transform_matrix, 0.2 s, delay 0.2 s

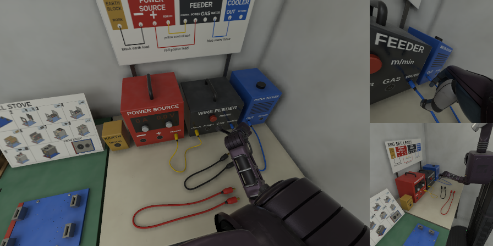R 394 -452 118, 36 -21 -91, 22 -93 30, 20, tips 13 17 105, 12 62 106, 5 36 62, -8 34 54, -18 32 49. Base. Head -27 50. Camera 118 -38 699, 57 -29 -77, -45 -89 0
matrix: 0.906 0.217 0.364 0.394 0.306 -0.930 -0.206 -0.452 0.294 0.298 -0.908 0.118; gripper: 0.020; thumb: 0.013 0.017 0.105; index: 0.012 0.062 0.106; middle: 0.005 0.036 0.062; ring: -0.008 0.034 0.054; little: -0.018 0.032 0.049
base: 0.000 0.000 0.000
head: -0.471 0.873

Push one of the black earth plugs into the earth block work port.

matrix: 0.740 0.644 0.195 0.374 0.667 -0.664 -0.337 -0.419 -0.088 0.379 -0.921 0.113; thumb: 0.014 0.016 0.105; index: 0.012 0.063 0.105; little: -0.018 0.033 0.050
head: -0.470 0.873
